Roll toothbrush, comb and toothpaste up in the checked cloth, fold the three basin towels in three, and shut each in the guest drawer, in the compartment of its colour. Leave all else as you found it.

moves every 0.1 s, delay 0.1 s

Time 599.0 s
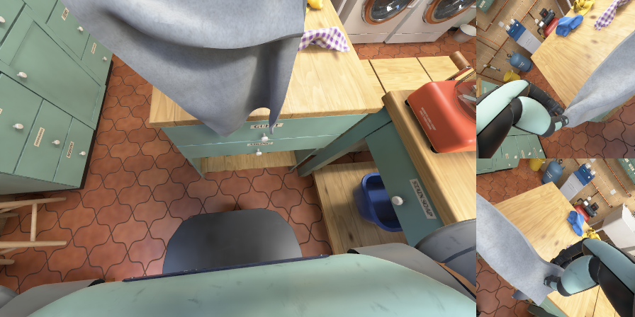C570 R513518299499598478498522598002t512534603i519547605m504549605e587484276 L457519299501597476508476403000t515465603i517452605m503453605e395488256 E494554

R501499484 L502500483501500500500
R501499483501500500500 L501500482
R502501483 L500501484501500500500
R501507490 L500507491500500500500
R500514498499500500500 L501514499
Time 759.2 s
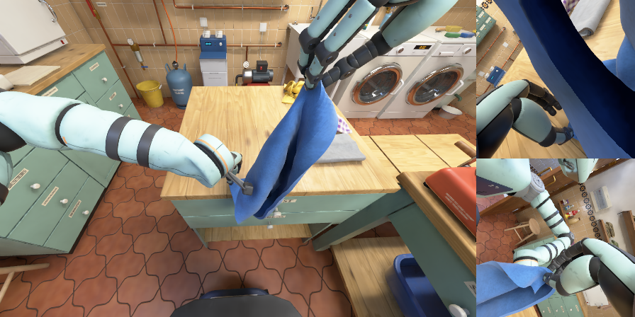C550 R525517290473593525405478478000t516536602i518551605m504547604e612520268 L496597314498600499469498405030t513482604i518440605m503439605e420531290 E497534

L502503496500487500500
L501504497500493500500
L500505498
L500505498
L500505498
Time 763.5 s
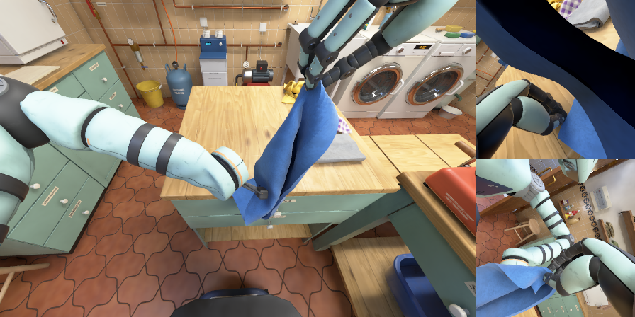C550 R525517290473593525405478478000t516536602i518551605m504547604e612520268 L497599311498600499486499401000t513460601i518457604m503456603e427531292 E497534

L501497497504501499500t500511503i500493501m500493502
L501498497504501499500t500517503i500487501m500489501
L500498498505501499500t500511502i500492501m500494501
L500498499505502499500t500511501i500491501m500492500
L500499498t500510500i500491500m500491500
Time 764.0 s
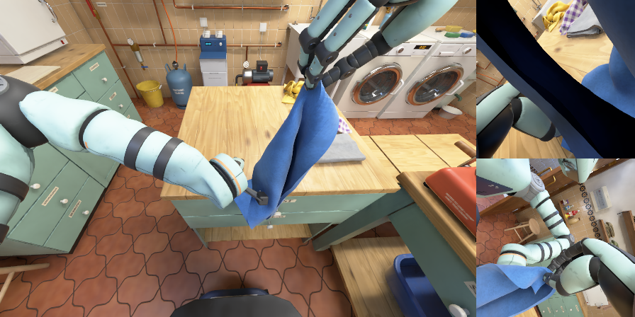C550 R525517290473593525405478478000t516536602i518551605m504547604e612520268 L498598311500600507483507402015t513474605i518447605m503447605e427530292 E497534

L499501498502500500500t500508500
L499503499501500500500
L499504499
L499503501
L498502504
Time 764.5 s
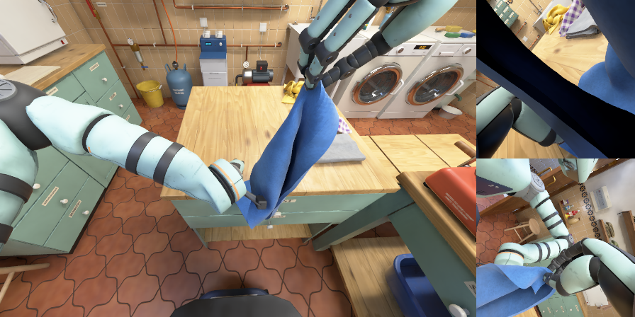C550 R525517290473593526405478478000t516536602i518551605m504547604e612520268 L498600311500600509482509402031t513482604i518438605m503438605e427532293 E497534

L497502507t500501500
L497502509
R499500500 L496501512
R499501499 L494501515
R499502499 L493501517t499498500
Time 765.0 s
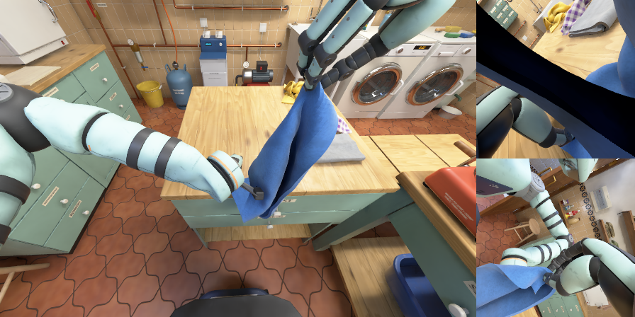C550 R525518290473593525405478478000t516536602i518551605m504547604e612520268 L497600317500600508483508402034t513485604i518438605m503438605e425533293 E497534

R499502499 L491501518
R500501500 L490501518t499497500
R500501500 L490501518e493502498
R500502499 L490501518
R500503499 L490502518
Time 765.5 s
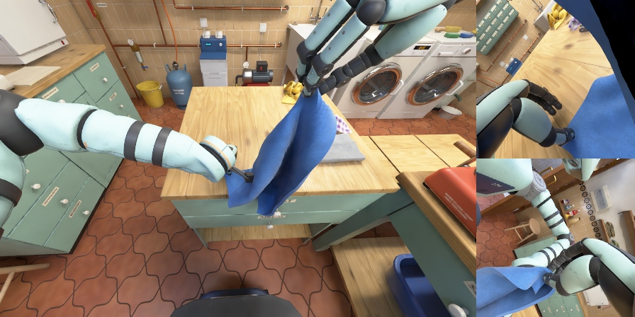C550 R525520291473593526405478478000t516536602i518551605m504547604e613521268 L493600327500600508483508402032t513483604i518438605m503438605e421534292 E497534

R500503499 L491502518t499498500
R500503500 L491502518
R500503500 L491501518t498498500
R500502500 L491501518
R500501499 L493501514
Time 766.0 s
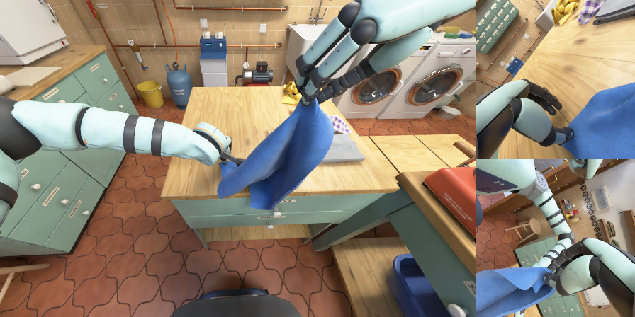C550 R525522291473593526405478478000t516536602i518551605m504547604e614523267 L489600337500600508483508402032t513483604i518438605m503438605e418535291 E497534

L495501506
hold
L499501500
hold
Lt499500500
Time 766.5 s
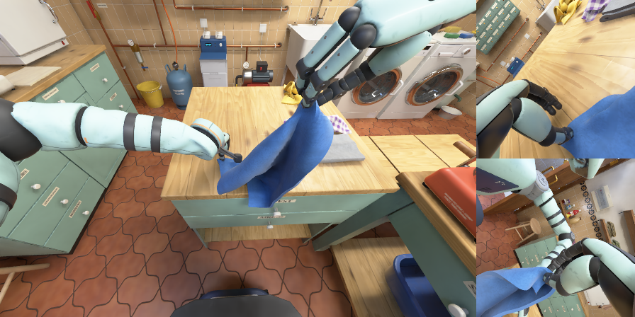C550 R526522291473593526405478478000t516536602i518551605m504547604e615523267 L488600340500600508483508402031t512482604i518438605m503438605e417536291 E497534

hold
hold
hold
Lt499500500
hold
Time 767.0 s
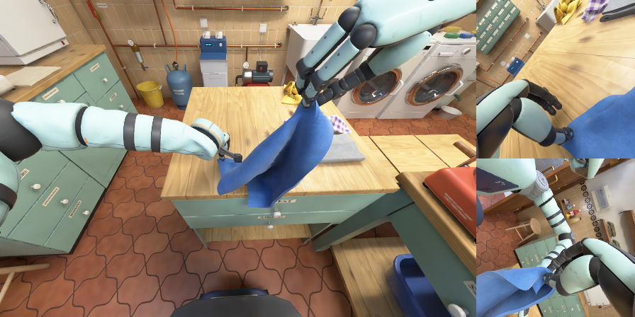C550 R526522291473593526405478478000t516536602i518551605m504547604e615523267 L488600340500600508483508402031t512482604i518438605m503438605e417536291 E497534

Lt499501500
hold
hold
hold
hold
Lt499501501
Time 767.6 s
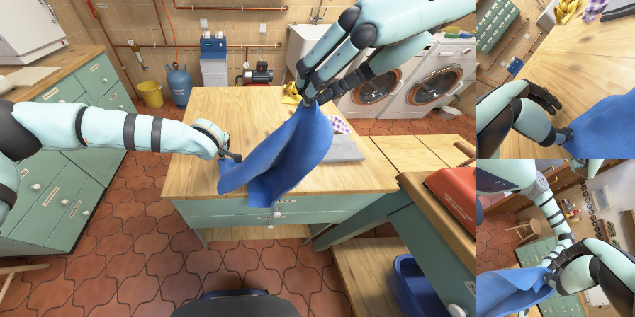C550 R526522291473593526405478478000t516536602i518551605m504547604e615523267 L488600340500600508483508402032t512483604i518438605m503438605e417536291 E497534

hold
hold
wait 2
Lt500502500
R498502500
R495509501499503500500
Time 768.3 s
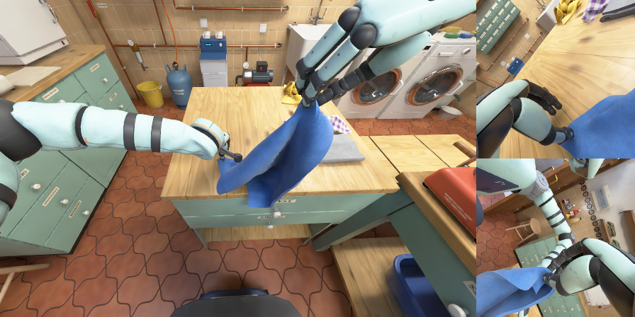C550 R526522291473593526405478478000t516536602i518551605m504547604e615523267 L488600340500600508483508402031t513482605i518438605m503438605e417536291 E497534

R494515502497505500500
R495516503497506499500 Lt499502500
R496516503497506499500
R495516503497505500500
R495516504498505500500
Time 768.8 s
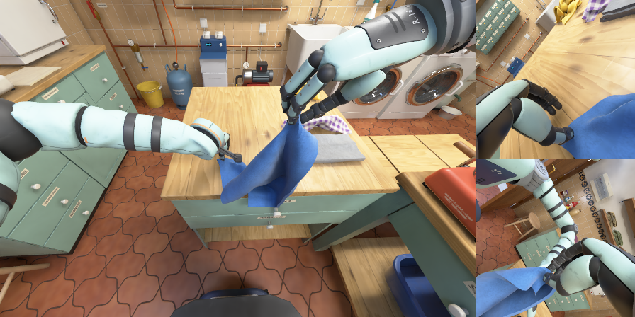C550 R524531292476594524403478487000t516536602i518551605m504547604e615525267 L488600340500600508483508402032t513483605i518438605m503438605e417536291 E497534

R494516504498506499500 Lt499503500
R495513503498505500500 L499500498
R497506501499502500500 L499497498
L499494498
L500492497
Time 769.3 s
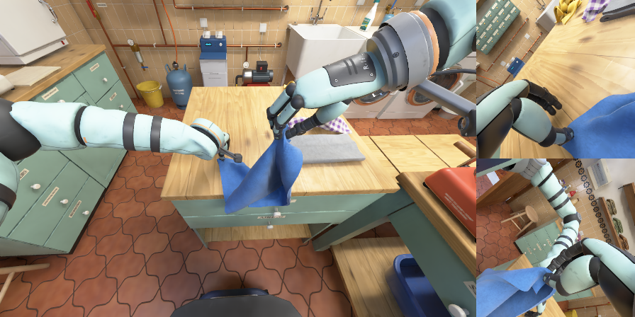C550 R522539294478595522403478496000t516536602i518550605m504547604e616527267 L487600339500600508483508402032t513483604i518438605m503438605e417535290 E497534

L501492496499501500500t500499500
L501495494495502501500
L501497492492503502500
L501497491491503502500
L500498493493503501500t500499500
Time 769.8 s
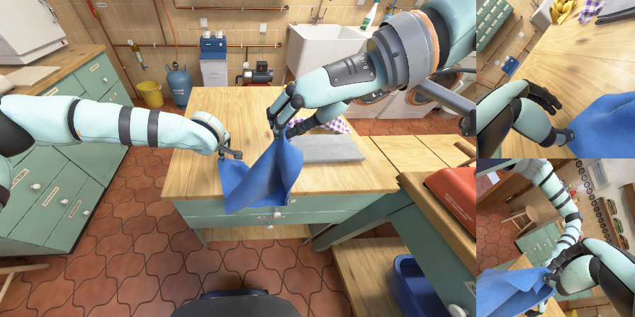C550 R522538294478595522403478496000t516536602i518550605m504547604e616527267 L488597337498600502480502402033t512484604i518438605m503438605e417533290 E497534

L500498496
L500498498499500500500
hold
L499499499
hold
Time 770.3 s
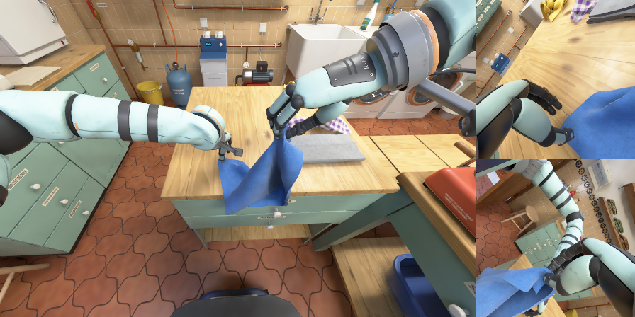C550 R522538294478595522403478496000t516536602i518550605m504547604e616527267 L488597335497600495477495403032t512483605i518438605m503438605e417532290 E497534

hold
L499499499
hold
L499499499
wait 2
L499502498
L499505498
L499505499
L499504499
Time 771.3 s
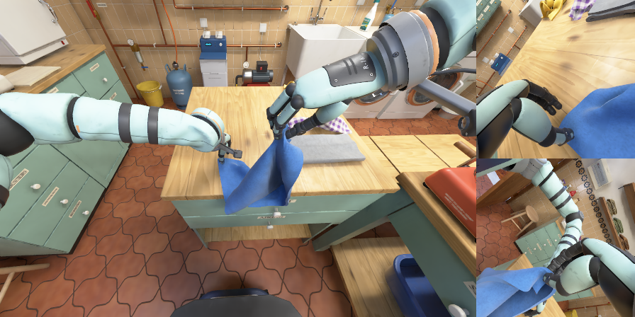C550 R522539294478595522403478496000t516536602i518550605m504547604e616527267 L488599335497600495477495403032t512483605i518438605m503438605e417533290 E497534

L499504498
L500504498
L500502498
Lt501500500
hold
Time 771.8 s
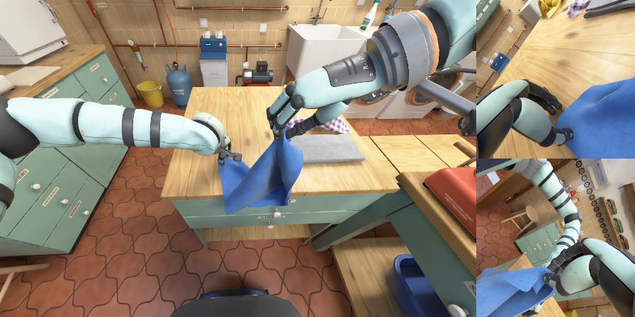C550 R522539294478595522403478496000t516536602i518550605m504547604e616527268 L488601335497600495477495403032t512483604i518438605m503438605e417535291 E497534

hold
L499501500t501499500i500501500m500501500
Lt501494499i500504499m500502499
L499501500501500500500t502487498i500508499m500504499
L499502500
Lt502484496i499508498m500505499e502500500
L500501500501500500500t501485496i499508498m501506499
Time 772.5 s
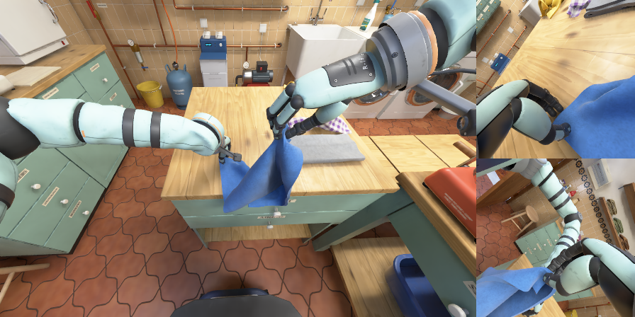C550 R522539294478595522403478496000t516536602i518550605m504547604e616527268 L488602335497600496477495403018t513474603i518445604m503442604e417535291 E497534

Li500508498m501506499
L500501499501500499500
Lt501490497i500506498m500505499
L499501500501500500500i500505499
Li499506499m500504500
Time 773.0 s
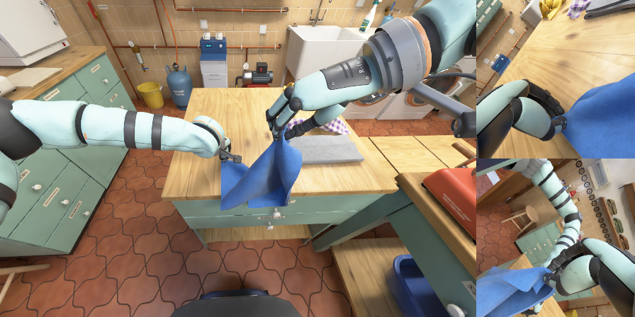C550 R522539294478595522403478496000t516536602i518550605m504547604e616527268 L488602336498600497477497403003t514466601i518451603m504448603e418535291 E497534

L500502500501500500500t500492497
Lt500491497i499507498m500504499
L499502500t501490497m500505499
Li500507498
Lt501489496
Li500508497m500505498
Lt501488496i500508497
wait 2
L499502499t502483492i499512495m500508497
Lt502481491i499513494
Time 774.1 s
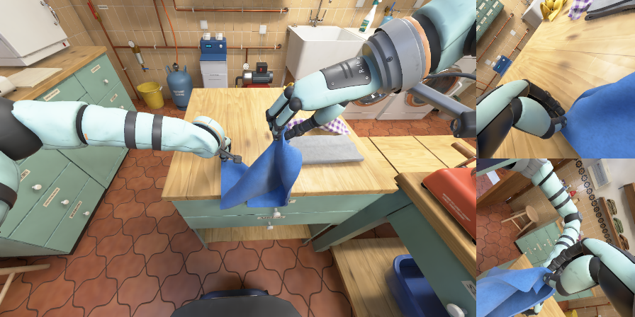C550 R522539294478595522403478496000t516536602i518550605m504547604e616527268 L488602336498600498477498403001t514465602i518452604m503450605e418535291 E497534

Li499514494
L499501499m501508496
hold
Lt503481491
L498500499
hold
L499500499
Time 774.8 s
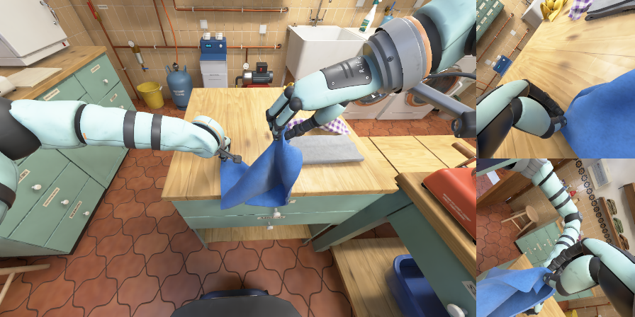C550 R522539294478595522403478496000t516536602i518550605m504547604e616527268 L488602336498600498477498403001t513465602i516452604m503451605e417535291 E497534

L499499499i501515494m501508497
L499496499
L500493499
L500492499t502480490m500508496
L499491499t502479490i501515493m500507497
L499491499m500507497
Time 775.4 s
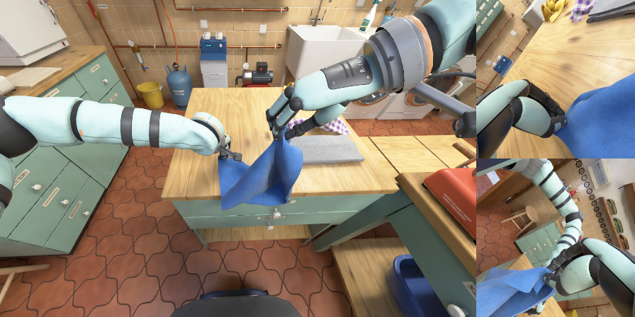C550 R522539294478595522403478496000t516536602i518550605m504547604e616527268 L488599336498600498477498403000t514464602i516453604m504453604e417534290 E497534

L499492499
Li497509496
Lm501507497
hold
L499498499i498509496
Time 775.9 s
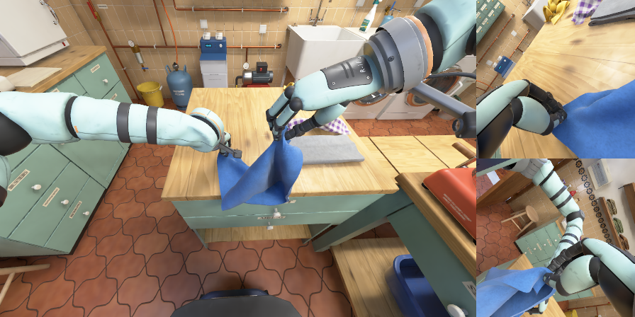C550 R522539294478595522403478496000t516536602i518550605m504547604e616527268 L488597336498600498477498403000t513458601i518459603m503454604e417532290 E497534

Li498510495
hold
Lt502485492i497508496m500508497
Li496506497
hold
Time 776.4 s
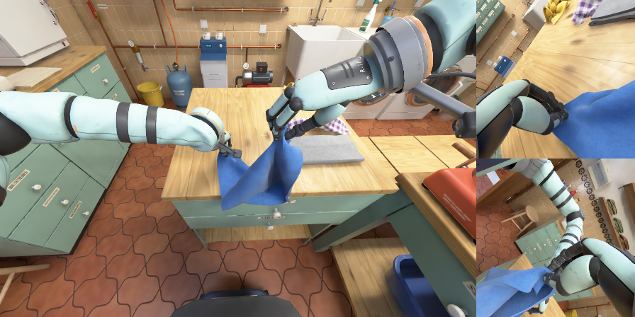C550 R522539294478595522403478496000t516536602i518550605m504547604e616527268 L488597336498600498477498403000t514458601i519461602m503454604e417532290 E497534

Li498509495
Lt503485492
Lm501509496
Li497507496
hold
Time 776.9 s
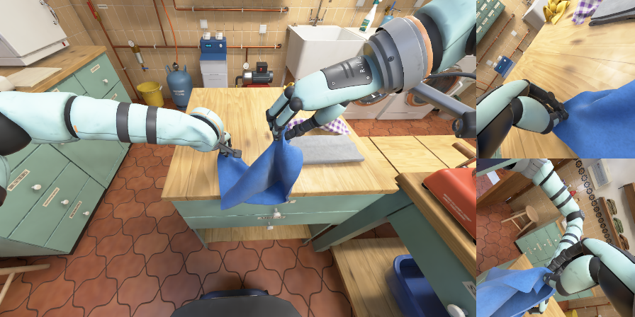C550 R522539294478595522403478496000t516536602i518550605m504547604e616527268 L488597336498600498477498403000t514457600i520462602m503454605e417532290 E497534

Li496506497
hold
Li497506497
Li498508496
hold
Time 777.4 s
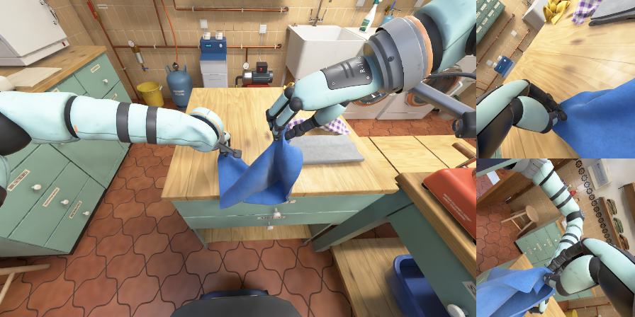C550 R522539294478595522403478496000t516536602i518550605m504547604e616527268 L488597336498600498477498403000t513454599i519462602m502455604e417532290 E497534

Li497506497
Li497504498
hold
hold
Li499506497
Lt503489494i500505497
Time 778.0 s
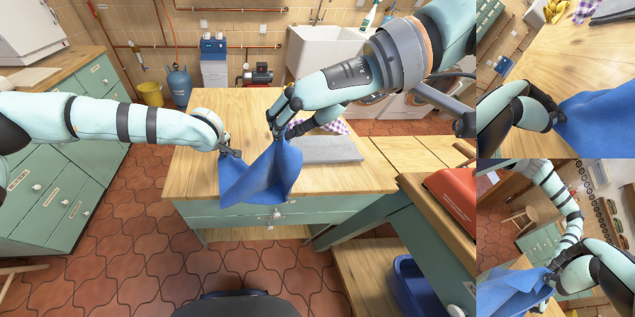C550 R522539294478595522403478496000t516536602i518550605m504547604e616527268 L488597336498600498477498403000t512454599i517465601m502455604e417532290 E497534

L499496499t502494497i500501499m502506497
L499492498t501507503i500493503m501500500
L498492497t500519505i501483505m501493501
L498494497501502500500t500518506i501486505m501496501
L500494498t501527506i501481505m502491501
L500495498500502500500t501528507i501485505m502496500
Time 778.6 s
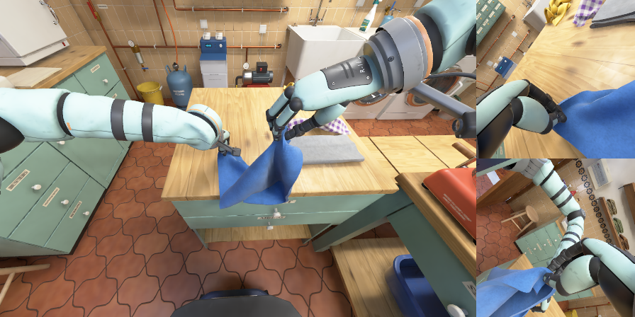C550 R522539294478595522403478496000t516536602i518550605m504547604e616527268 L488595336498600499476498403000t512454598i517464600m502451605e416531289 E497534

L500495498500503500500t502538507i501480506m502491500
L499496498t505544504i501477505m502487499
L499497498500501500500t502517500i500481501m500487499
Lt499501499i500484500m499490499
Lt500492499i499488499m499495499
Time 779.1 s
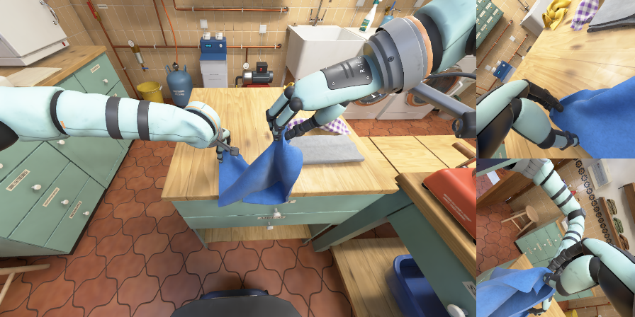C550 R522539294478595522403478496000t516536602i518550605m504547604e616527268 L488593335498600499472498404044t514495605i518442605m505435605e415530289 E497534

Lt499493500i499491500
Lm500501500
Li500498500m500503500
Lm500504501
Li500501500m500505501
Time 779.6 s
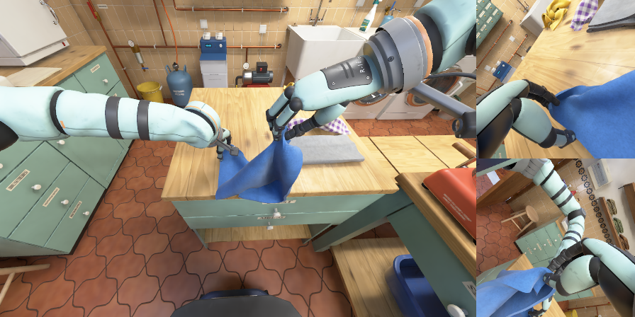C550 R522539294478595522403478496000t516536602i518550605m504547604e616527268 L488593335498600499472498404044t513486605i517430605m504430605e415530289 E497534

Li500501500m500505500
Li500502500
Li500502500m500504500
Li500502500m500503500
hold
Lt500499500m500503500
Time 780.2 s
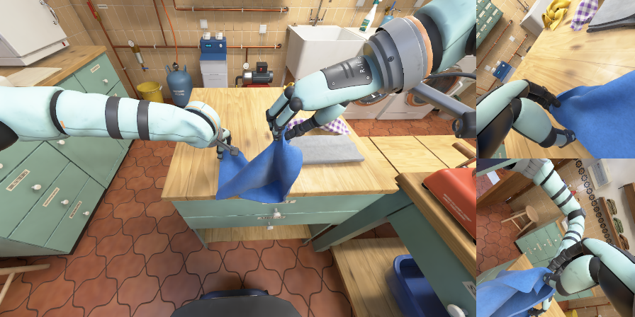C550 R522539294478595522403478496000t516536602i518550605m504547604e616527268 L488593335498600499472498404038t513486605i518434605m503436605e415530289 E497534

L499498500m500501500
L499497502500499500500t500494499i500503500m500502499
L500497503t500497500m500504500
L500497503500499500500t500495500i500505500m500505500
L500497503t500496500i500504500
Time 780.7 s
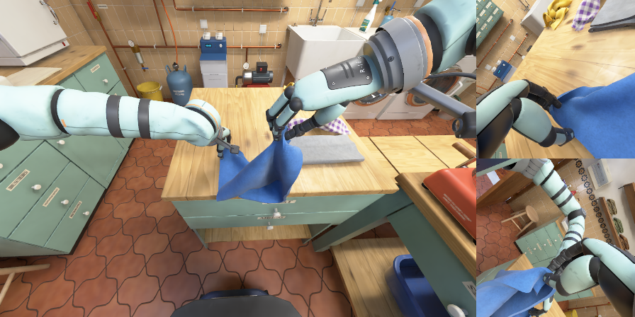C550 R522539294478595522403478496000t516536602i518550605m504547604e616527268 L488593336498600499473498404032t513483604i518437605m503438605e415530289 E497534

L500497503500499500500t500496500i500505500m500505500
L499496502t500496500m500505500
L499496502501498499500t500495500i500505500m500505500
L499496503i500509500m500505500
L499497503500499500500t500496500i500504500m500505500
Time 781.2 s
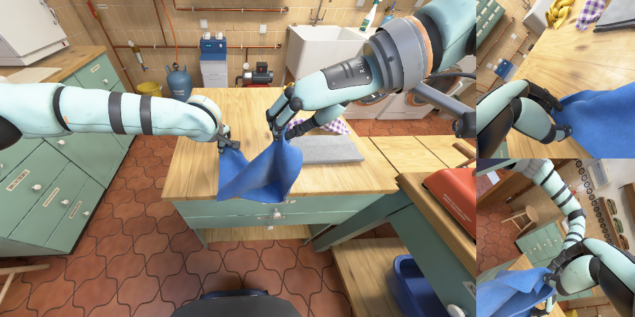C550 R522539294478595522403478496000t516536602i518550605m504547604e616527268 L488592338498600499476498403020t513477604i518444605m503445605e416530289 E497534

L500497503t500496500i500504500m500505500
L500497503500499500500t500496500i500504500m500505500
L500497502t500496500m500506500
Lt499496500i500504500m500506500
Lt499495500i500504500m500506500
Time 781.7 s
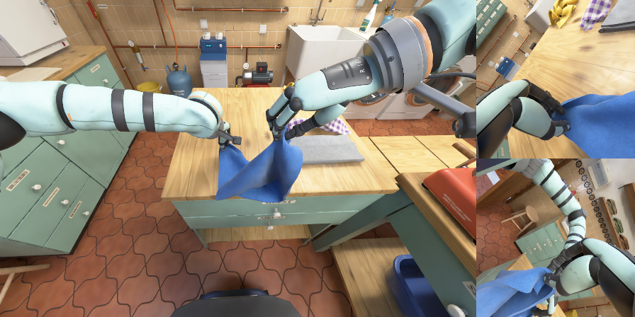C550 R522539294478595522403478496000t516536602i518550605m504547604e616527268 L488591340498600498477498403007t513472605i518452605m503452606e417529289 E497534

Lt500495500i500504500m500506499
Lt500495500i500504500m501506499
Lt500495500i500505500m501505499
Lt500494500
Lt500493499i500505499
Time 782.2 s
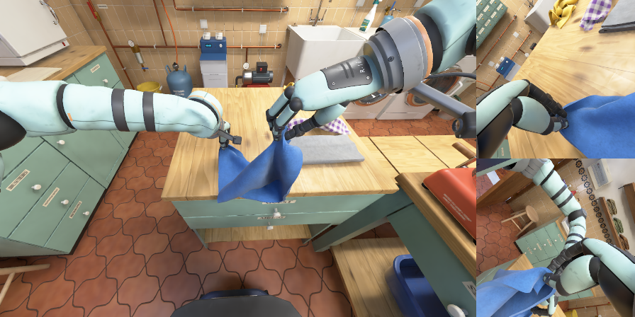C550 R522539294478595522403478496000t516536602i518550605m504547604e616527268 L488591340498600499477498403000t513467605i518457605m503458606e417529289 E497534

Lt500492498i499501499
Lt501488496i499505498m500506497
Lt501481493i498509496m500509496
Lt502478491i499511495m501510495
hold
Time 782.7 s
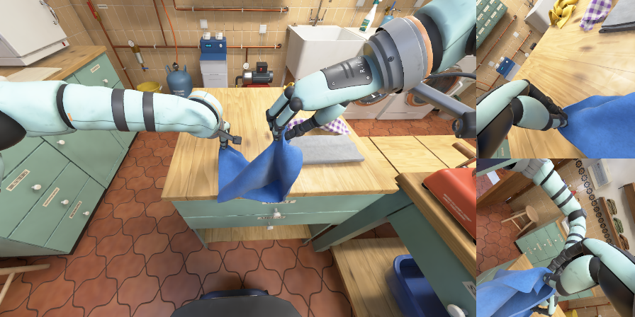C550 R522539294478595522403478496000t516536602i518550605m504547604e616527268 L488591340498600499477498403000t512465605i517461604m503459606e417529289 E497534

hold
hold
hold
hold
R499498500499504501500 L496492503502499500500
R500499502498507501500 L492485507503497500500
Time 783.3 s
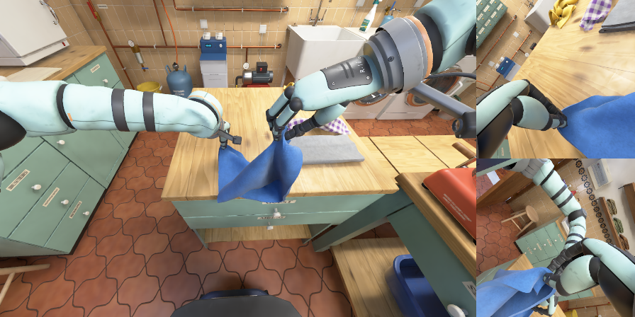C550 R522539294478595522403478497000t516536602i518550605m504547604e616527268 L488590341498600499477499403000t511465605i515463603m505460606e417529289 E497534

R500499502497508501500 L491482509503497499500
R500499502497508501500 L491482509504497499500
R499499502497508501500 L490483509504497500500
R499499501498508502500 L490483510503497500500
R499499501498508502500 L490483510503497499500
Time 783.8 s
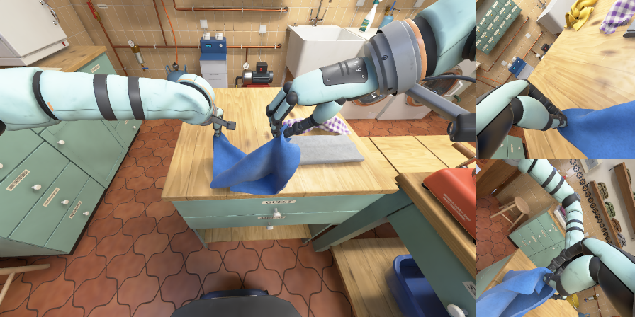C550 R522540295479596520404476514000t516536602i518550605m504547604e616526266 L483582346499600505483505402000t511465605i515463603m505460607e415526288 E497534

R498499501497508501500m500495498 L489483510504498499500
R498499500498508501500 L489483511504498500500
R498500500498507501500 L489482512504498500500
R499500501498506501500 L489482512504498500500
R499500501499506501500 L489484512504497500500
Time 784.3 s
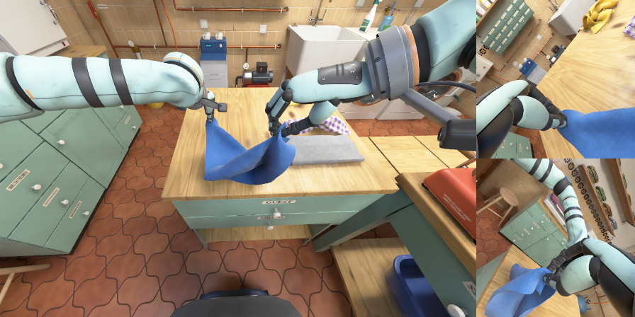C550 R521540296479596518408474528000t515536602i518550605m504547604e617524265 L477572353500599512488512401000t511465605i515463603m505459607e412524286 E497534

R499500500499507501500 L489484512504497499500
R500500500498507501500 L488484511504498499500e498496498
R499499500498507501500e500497499 L488484511504498500500
R499499500498507501500 L488483512504498500500
R499499500498506501500 L488481512504498500500
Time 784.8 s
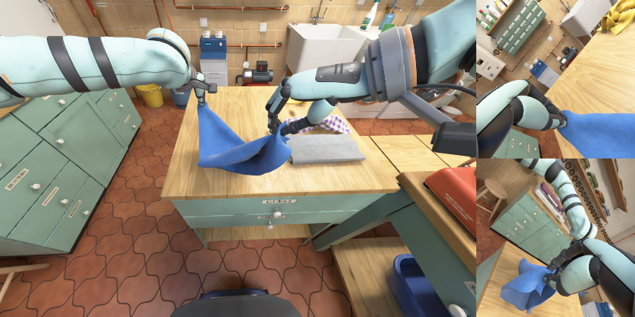C550 R521540296479596518413473541000t515536602i518550605m504547604e617522264 L471563360500598519492519402000t511465605i515464603m505459607e411521284 E497534

R499501500498506501500i498483493 L489482513504498500500
R499500501499507502500 L490484514504498500500
R500500500499507502500 L491485513504497500500
R500500499498507502500t502517492 L492486512504497500500
R499500499498506501500 L492486512504498500500
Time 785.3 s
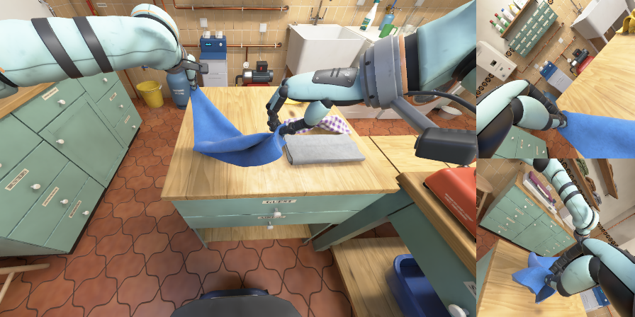C550 R521541296478596517420472553000t513536602i514550605m504547604e617521263 L466555369499597525497525403000t511465605i515464603m505459607e411519284 E497534

R499500499499506501500 L492486513505498500500
R499500499499507502500 L491486513505498500500
R499500500499507502500 L492486512504498500500
R500500500499507501500 L492486512504497500500
R500501499498507501500 L491485512504497500500
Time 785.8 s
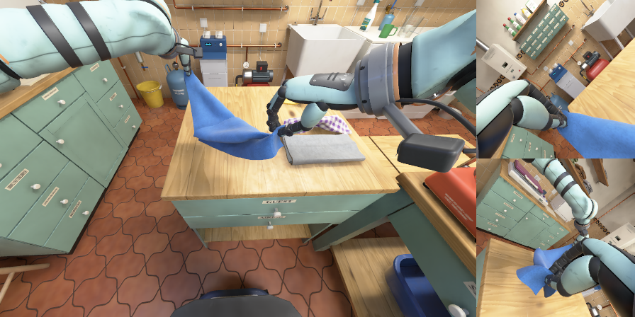C550 R520542297478596518428472564000t513536602i514550605m504547604e616520263 L461548377499595532501532405000t511465605i515464603m505459607e413519285 E497534

R499500499498506502500 L491486511504498500500
L494491506
L498496501
hold
hold
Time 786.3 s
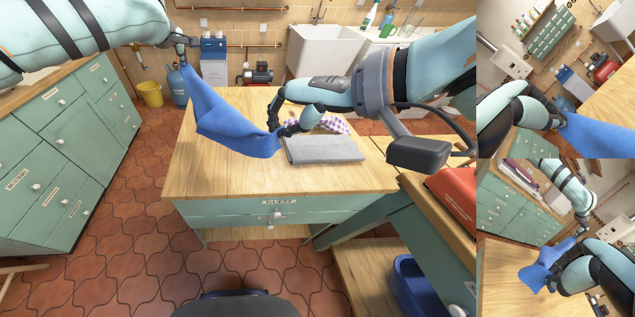C550 R520543296477596517433472569000t512536602i514550605m504547604e616519264 L459544381498593536503536407000t511465605i515464603m505459607e415519285 E497534

hold
hold
hold
L500498498
hold
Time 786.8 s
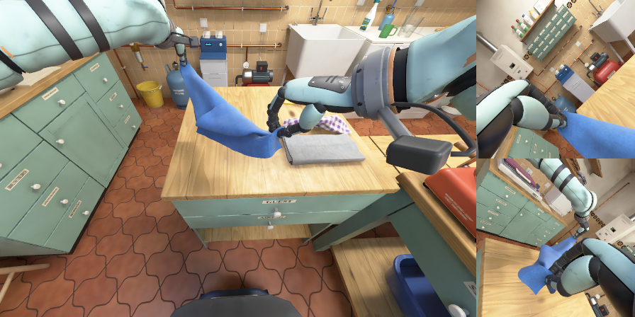C550 R520543296477596517433472569000t512536602i514550605m504547604e616519264 L459544381498593536503536407000t511465605i515464603m505459607e414519285 E497534

hold
hold
hold
hold
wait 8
R499502501500501500500 L502488493501500500500
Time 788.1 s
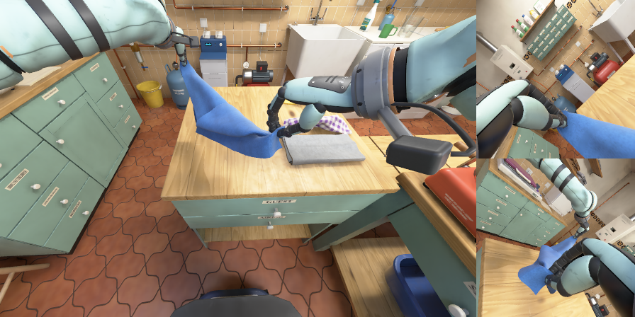C550 R520543296477596517433472569000t512536602i514550605m504547604e616519264 L459544381498593536503536407000t511465605i515464603m505459607e414519285 E497534

R498505503500502500500 L505478488502500501500
R497505503 L505475486
R498504504500501500500 L504476485502500500500e500486494
R498504504500502500500 L504476485e500487494
R497504504 L505476485502500500500e501489495
